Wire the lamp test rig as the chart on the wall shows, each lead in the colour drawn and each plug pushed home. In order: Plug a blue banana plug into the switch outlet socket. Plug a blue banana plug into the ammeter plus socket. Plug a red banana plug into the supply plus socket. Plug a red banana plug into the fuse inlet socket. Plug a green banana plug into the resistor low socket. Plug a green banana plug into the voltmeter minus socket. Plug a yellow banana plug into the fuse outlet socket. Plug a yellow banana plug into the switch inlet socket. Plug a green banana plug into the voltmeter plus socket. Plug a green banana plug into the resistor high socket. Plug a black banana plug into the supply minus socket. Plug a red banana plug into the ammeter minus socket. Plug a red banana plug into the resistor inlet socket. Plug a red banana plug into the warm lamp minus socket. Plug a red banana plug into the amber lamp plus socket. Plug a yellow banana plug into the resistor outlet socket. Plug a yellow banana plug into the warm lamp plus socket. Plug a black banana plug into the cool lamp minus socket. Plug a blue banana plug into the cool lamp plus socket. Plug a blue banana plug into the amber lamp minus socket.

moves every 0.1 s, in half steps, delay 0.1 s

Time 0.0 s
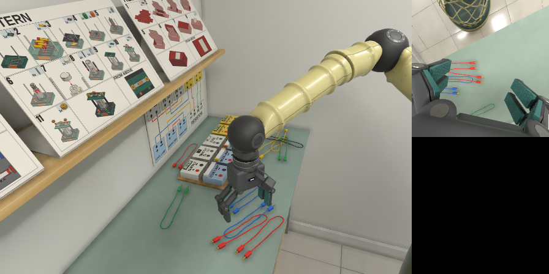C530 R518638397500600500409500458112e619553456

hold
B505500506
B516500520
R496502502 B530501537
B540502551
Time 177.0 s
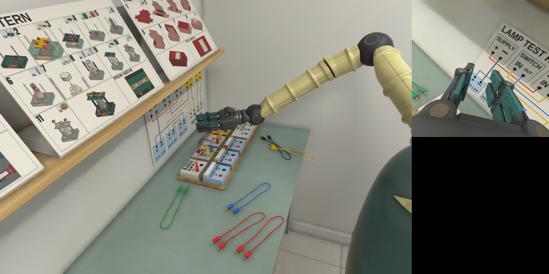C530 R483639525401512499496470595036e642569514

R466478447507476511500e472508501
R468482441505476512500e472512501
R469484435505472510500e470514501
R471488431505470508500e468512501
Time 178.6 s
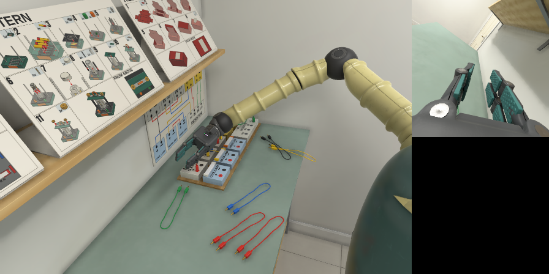C530 R472644466440520422422462550036e615579512

R513548456516472480500e463514492
R514550464520474478500e465514492
R515552470522476478500e467514491
R514552478522480478500e467516491
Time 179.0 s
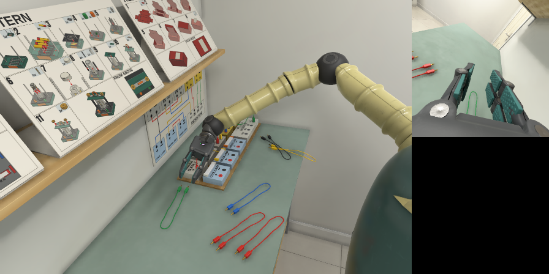C530 R476656457464541416408471525036e606583511

R512552485524482477500e467516491
R509552493526484479500e469516491
R508550499528488479500e471514491
R506550503528490479500e469514489
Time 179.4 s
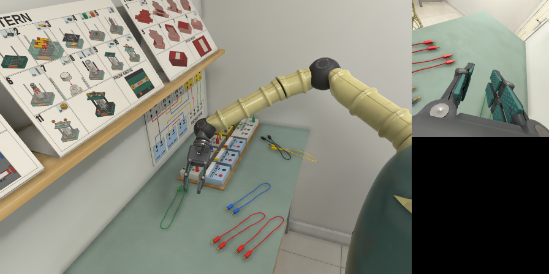C530 R478667455480559421402482511036e601586509

R503546510528492481500e471512489
R499544514530494483500e475514491
R498542516530496483500e473514489
R496538523531500485500e477512490
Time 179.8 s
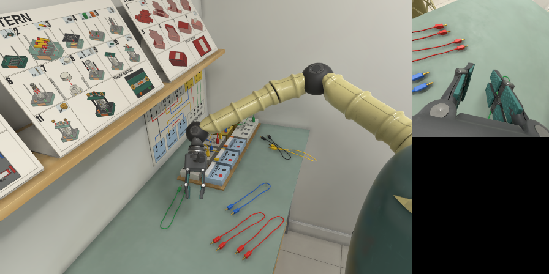C530 R479677458494576436400495503036e595590507

R493534525531502487500e477512490
R491530525531502489500e475512489
R489528527531502489500e477512488
R487524528529504491500e479512490
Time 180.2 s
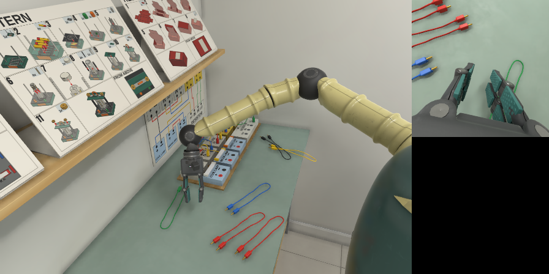C530 R477685465502590457400505505036e588595505

R487520528527506493500e481514492
R487518530528506495500e483512492
R485514528526506497500e485508492
R483508526526508497500e485508492
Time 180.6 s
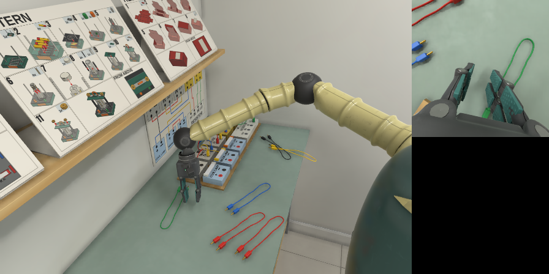C530 R473689471505597476401508511036e584598503

R485508526524508497500e483510492
R484506524522506500500e485506492
R484504522520506500500e489508493
R484502520518508500500e489508493
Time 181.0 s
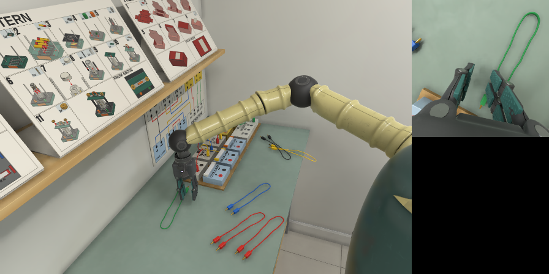C530 R470691476505599491402507517036e581599502

R486502520518508500500e489506493
R488500517516506502500e489506495
R488500515514504503500e489508495
R489498513512504501500e491506495
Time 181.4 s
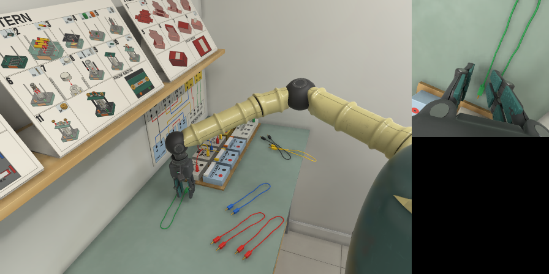C530 R467691481504600504403503523036e578602500

R491498511510504501500e496504496
R493500509508504501500e496502496
R495500507506504501500e496500496
R496498504504502502500
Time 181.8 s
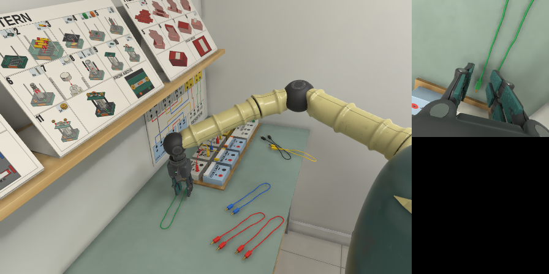C530 R465691483504599510404501526036e577602499

hold
R500500500
hold
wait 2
R500500500502500500486
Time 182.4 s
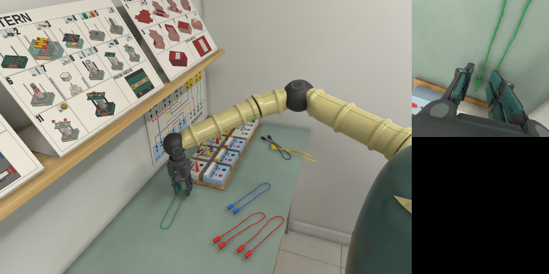C530 R465691483503599511404500526036e577602499

R500506500
R500508498
R502510500e502512504
R502510500
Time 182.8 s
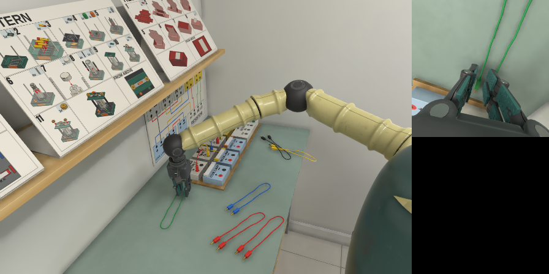C530 R465692483503599512404500526022e577602499

R502512500
R500512500
R500510500
R500508502
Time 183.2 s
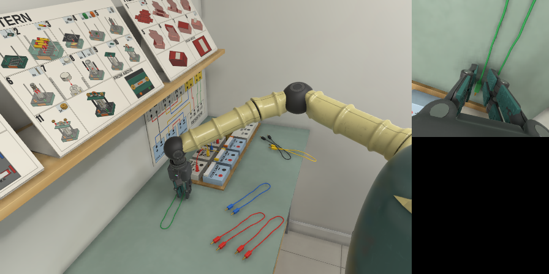C530 R465695484503599512404500527022e577604499

R500510502
R500510500
R500510500
R500500500
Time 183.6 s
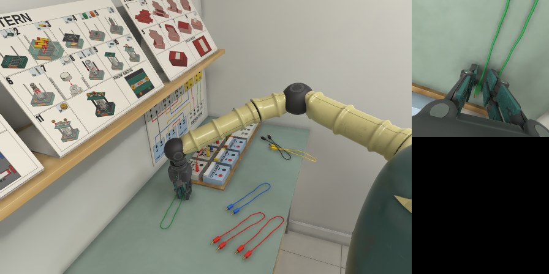C530 R465696484503599512404500527022e576605499

hold
hold
hold
hold
hold
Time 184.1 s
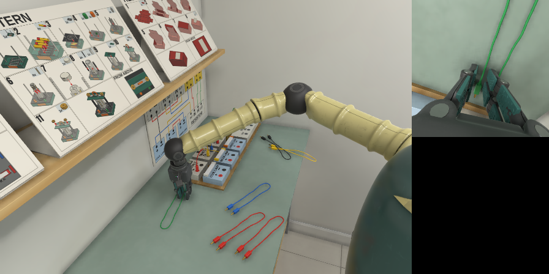C530 R465696484503599512404500527022e576605499

R500500498500500500490
R500500498500502500490
R500500500500500500479
R500498500
hold
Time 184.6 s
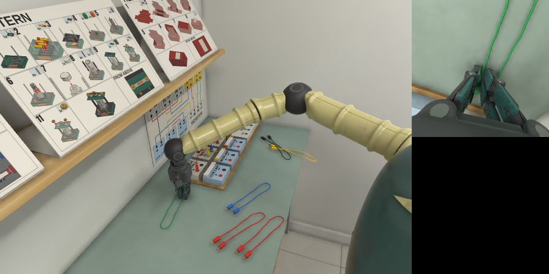C530 R465697484503599512404500527012e576605499

hold
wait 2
R500484500
R500466500
R502440498500496500500e510472503
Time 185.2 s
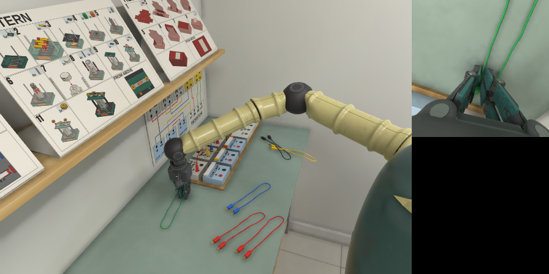C530 R465695484503599512404500527011e577604499

R508422495500490500500e519464506
R517406492500482500500e529450509
R527400487500474498500e537444510
R539396484500464498500e548442515
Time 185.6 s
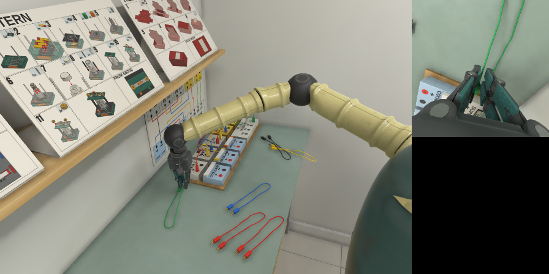C530 R468676483501599513401499516011e583592501

R546398483498456498500e554442516
R548398483498454498500e560448518
R550400481500454498500e558454516
R552400480500454498500e558456514
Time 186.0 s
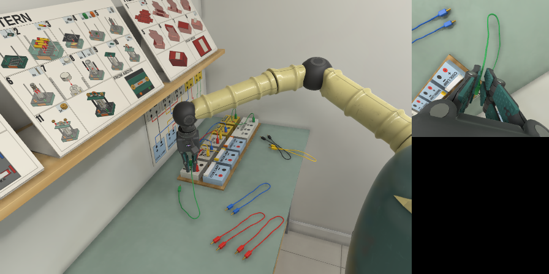C530 R478653479497599512401499484011e596580505

R552400482500454498500e560458512
R555404484500454498500e560464512
R557406484498454498500e557468510
R557408484498454498500e559470510
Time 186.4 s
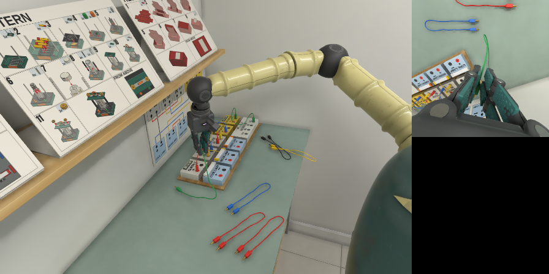C530 R490632475493599511413499450011e609571507

R557410484500454498500e557474508
R557408488500454498500e555476506
R557406492500454498500e555478506
R558406494500454498500e553480504
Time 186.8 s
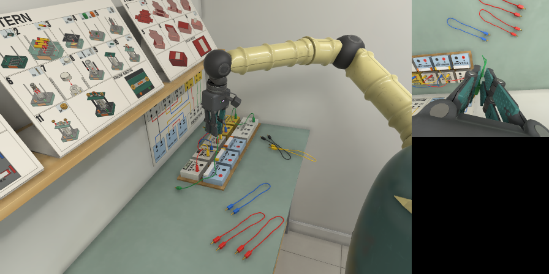C530 R502611472490599508436500424011e622566509

R558410496500454498500e551484505
R561412504498454498500e551488505
R564412515500454498500e555490506
R569418529500454498500e559494506
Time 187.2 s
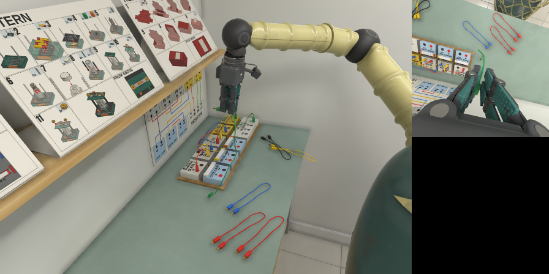C530 R516591473488599504466500406011e634563510

R575426540500454498500e574478498
R576436554500452498500e586472493
R577444564500454498500e587472489
R574456575499454494500e582460477
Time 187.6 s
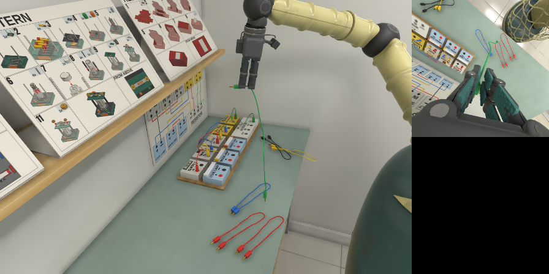C530 R532576483488599500501500400011e652558509

R571464581503454490500e573446466
R567472585506454483500e552442460
R564478588510454477500e532440458
R558482592515456472500e515438454
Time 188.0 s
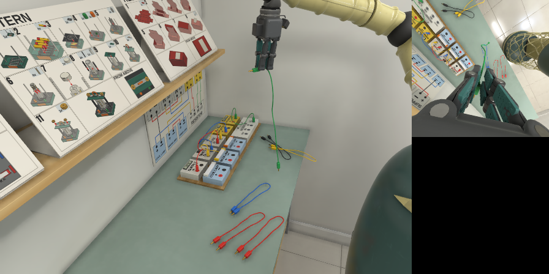C530 R546569498495600498532500405011e663549504

R554486593519456470500e507436451
R551490587523454469500e504436447
R551494583525454471500e510438445
R549502579528454475500e518456458
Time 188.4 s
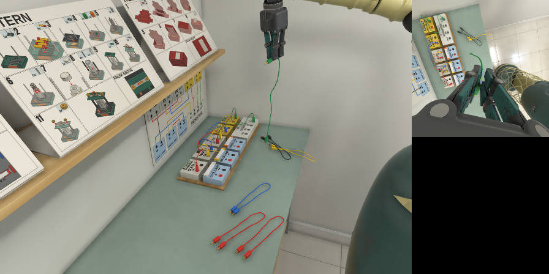C530 R560566521516598514566500425011e667533491

R544512578530454477500
R542526574530454479500
R537540568532454483500
R532552557535454486500e562532514
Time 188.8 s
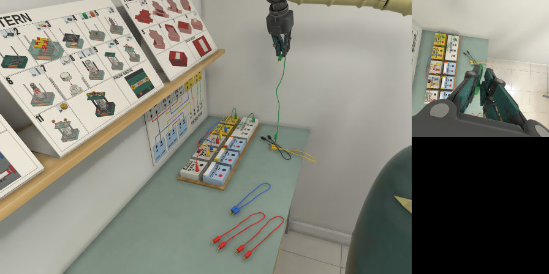C530 R569569536523590537586500448011e673532489

R527562543535454488500e570542517
R519576528535454490500e573558526
R512586515536454494500e575568528
R502594502534454498500e571568523
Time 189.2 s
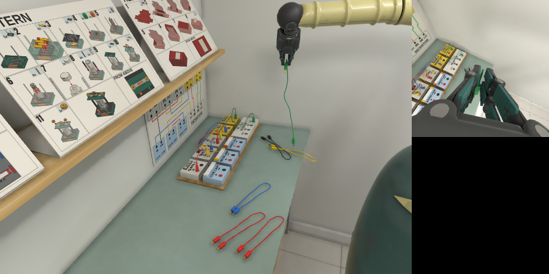C530 R576583546513575565598500480011e687541493

R495598492534456500500e562568520
R489598491534464502500e544564521
R486598497535472504500
R479596508535482506500
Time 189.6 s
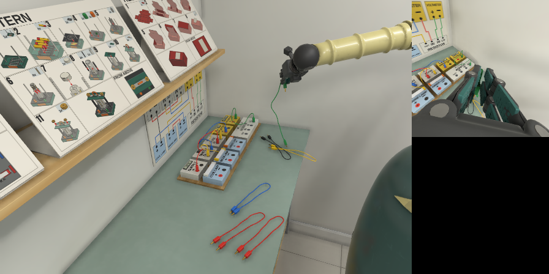C530 R576604547491556583599500511011e700556498

R474592519533490507500
R467586532533496507500
R464580542533498507500
R459572553529498507500
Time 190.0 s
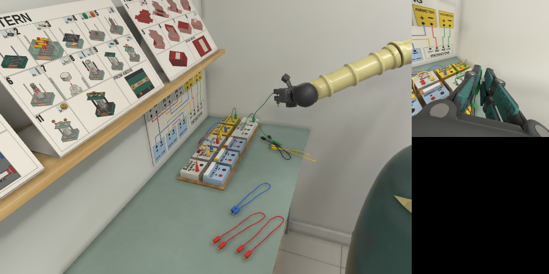C530 R570626553481530594598500520011e690564507

R456564561525500505500e424536540
R453554569517500504500e421524530
R450546576510498503500e405486512
R448536580e406478504
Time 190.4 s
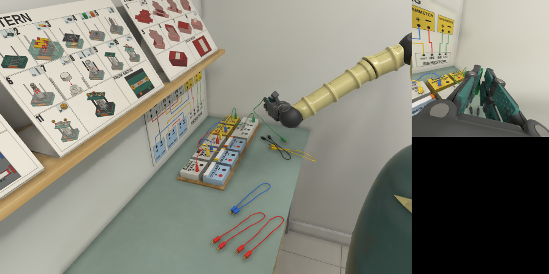C530 R562638565481515597598500519011e677569512

R448530582
R451528584
R451528588500500502500e439526514
R449528586e439536516
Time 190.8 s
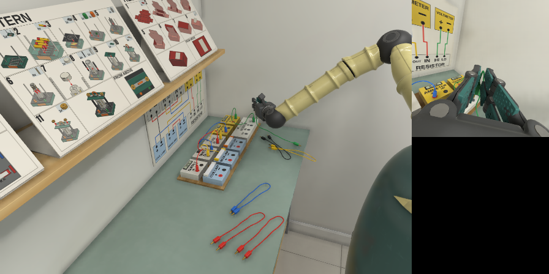C530 R551645584480512597598499520011e659567514

R446530582e439538514
R444534580e435542513
R444538578e431546511
R448546576e433552511
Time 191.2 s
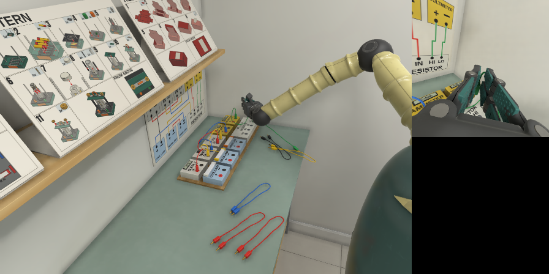C530 R538653605481512597598500520011e641579518

R453552569e422544504
R462558556e411528493
R470560541e410522487
R480556522e424518486
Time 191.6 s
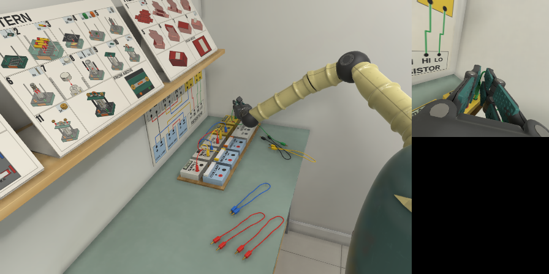C530 R530663619480512597598500520011e628585518

R489550509e440516488
R496540500e457510490
R496526496e471504491
R496510496e485502496
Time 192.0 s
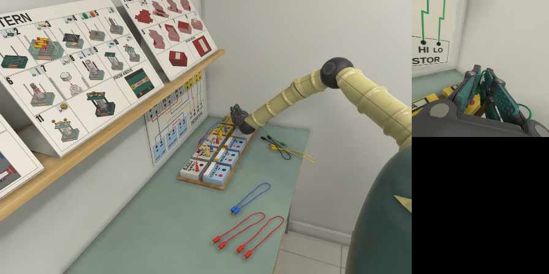C530 R528675622480512597598500520011e614589515

R500502498e496500498
hold
hold
hold
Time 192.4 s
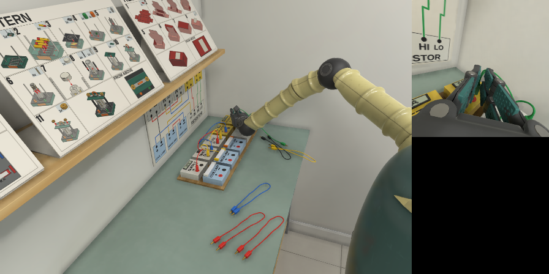C530 R528676622480512597598500520011e613589515

hold
hold
hold
hold
hold
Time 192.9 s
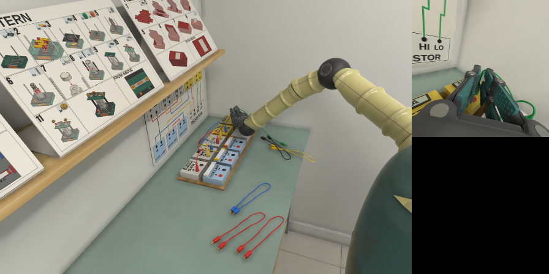C530 R528676622480512597598500520011e613589515

R498502500e487498495
Re481494492
R498502498e481494492
R500502500e483494492
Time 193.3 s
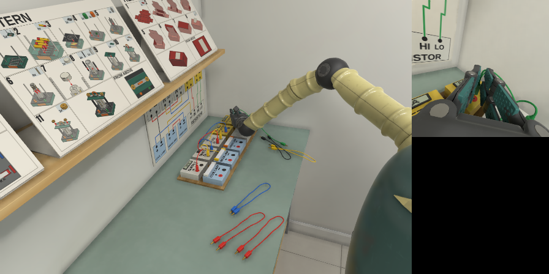C530 R527677622480512597598500520011e610588513

R500502500
R498502500
R500504498
R500504498
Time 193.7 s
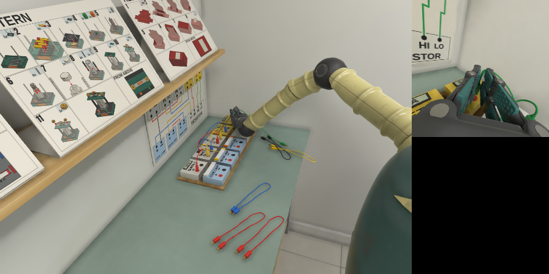C530 R527678622480512597598500520011e608588513

R500508500
R500510500
R498510500
R498512500
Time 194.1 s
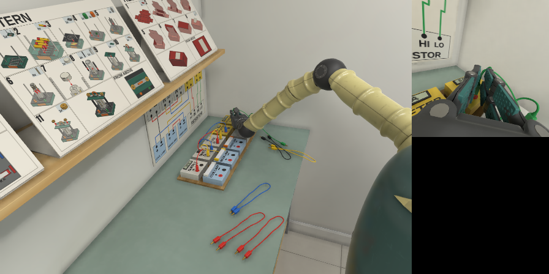C530 R527679622480512597598500520011e608589513

R498514500e490506497
R500516500e483504494
R498516498498500500500e481500492
R498518498e481500492
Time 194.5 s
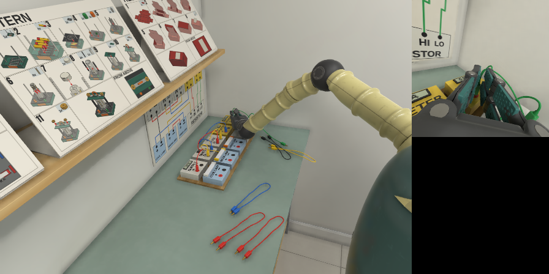C530 R527680622480511597598500520011e604589512

R498516500e489502495
R500516500e496508500
R500518500
R498520500
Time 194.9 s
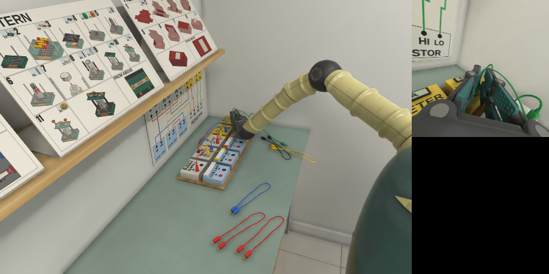C530 R527681622480511597598500520011e603589511

R498504500498500500500
hold
hold
hold
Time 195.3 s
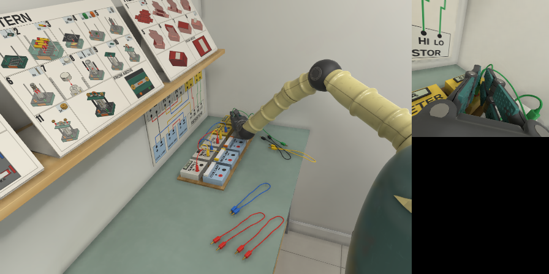C530 R527681622481511597598500520011e603588511

hold
hold
R500500500500500500500
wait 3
R498500500500500500514
R498500500500500500511
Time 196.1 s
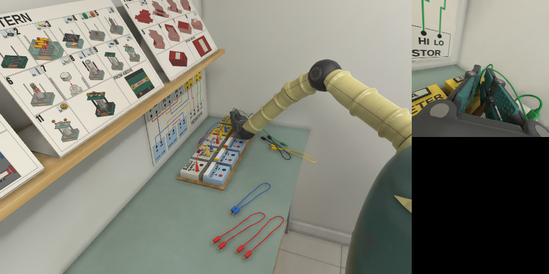C530 R527681622481511597598500519011e603588511

hold
hold
R500500498
R501500494
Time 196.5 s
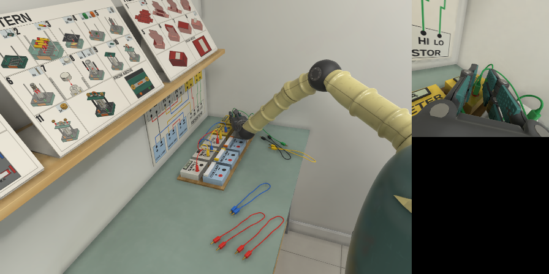C530 R527681622481511597598500519022e603589511

R503498486498498498500
R505492473
R508482461498500500500
R512474446494500499500
